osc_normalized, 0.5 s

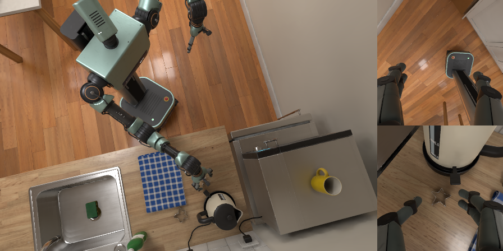R 767 -315 67, 49 -16 -86, -23 -97 5, 71, tips 0 -44 145, 12 43 146, -12 44 146. L 314 327 172, 0 0 -100, 0 -100 0, 126, tips 0 75 145, 12 -74 147, -12 -74 147. Camera 627 -266 1225, -9 14 -99, 85 52 0

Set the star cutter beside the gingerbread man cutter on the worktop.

[-0.022, 0.000, -0.058, -0.001, 0.000, 0.007, -0.13, 0.000, 0.000, 0.000, 0.000, 0.000, 0.000, 0.000, 0.000, 0.000, 0.000, 0.000, 0.000, 0.000, 0.000, 0.000, -1.00, 0.000, 0.000, 0.000, 0.000, 0.000, 0.000, 0.000, 0.000, 0.000]
